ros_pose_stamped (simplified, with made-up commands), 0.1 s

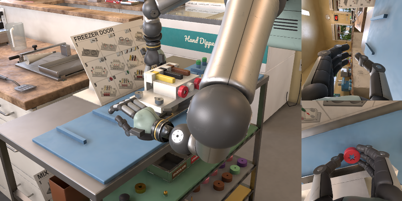R 632 -64 53, -1 -5 -100, -17 -98 5, 39, tips 0 -28 145, 23 20 146, 0 28 147, -23 22 146. L 419 352 133, 100 0 0, 0 0 -100, 14, tips 0 17 145, 23 -15 147, 0 -15 147, -23 -15 147. Base. Camera -231 930 566, 61 -67 -42, -75 -66 -4
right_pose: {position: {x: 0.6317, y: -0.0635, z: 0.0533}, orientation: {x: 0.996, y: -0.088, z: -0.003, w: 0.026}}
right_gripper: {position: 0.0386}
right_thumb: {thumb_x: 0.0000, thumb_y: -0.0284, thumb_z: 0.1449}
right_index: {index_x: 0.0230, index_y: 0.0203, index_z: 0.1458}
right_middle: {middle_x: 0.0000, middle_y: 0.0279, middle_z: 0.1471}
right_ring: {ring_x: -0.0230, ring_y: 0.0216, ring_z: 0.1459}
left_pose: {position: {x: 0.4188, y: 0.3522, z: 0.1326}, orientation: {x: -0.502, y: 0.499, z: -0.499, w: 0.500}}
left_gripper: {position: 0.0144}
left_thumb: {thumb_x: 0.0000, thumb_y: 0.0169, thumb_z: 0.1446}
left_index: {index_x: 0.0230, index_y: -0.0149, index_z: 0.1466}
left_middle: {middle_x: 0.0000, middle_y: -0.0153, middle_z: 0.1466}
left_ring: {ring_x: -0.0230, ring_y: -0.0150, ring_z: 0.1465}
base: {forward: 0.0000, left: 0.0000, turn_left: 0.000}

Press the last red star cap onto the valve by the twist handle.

right_pose: {position: {x: 0.6327, y: -0.0646, z: 0.1102}, orientation: {x: 0.996, y: -0.090, z: -0.001, w: 0.027}}
right_gripper: {position: 0.0240}
right_thumb: {thumb_x: 0.0000, thumb_y: -0.0215, thumb_z: 0.1432}
right_index: {index_x: 0.0230, index_y: 0.0201, index_z: 0.1458}
right_middle: {middle_x: 0.0000, middle_y: 0.0178, middle_z: 0.1451}
right_ring: {ring_x: -0.0230, ring_y: 0.0218, ring_z: 0.1460}
left_pose: {position: {x: 0.4183, y: 0.3522, z: 0.1328}, orientation: {x: -0.502, y: 0.499, z: -0.499, w: 0.501}}
left_thumb: {thumb_x: 0.0000, thumb_y: 0.0167, thumb_z: 0.1445}
left_index: {index_x: 0.0230, index_y: -0.0148, index_z: 0.1466}
left_middle: {middle_x: 0.0000, middle_y: -0.0152, middle_z: 0.1466}
left_ring: {ring_x: -0.0230, ring_y: -0.0149, ring_z: 0.1465}
base: {forward: 0.0002, left: 0.0000, turn_left: 0.000}
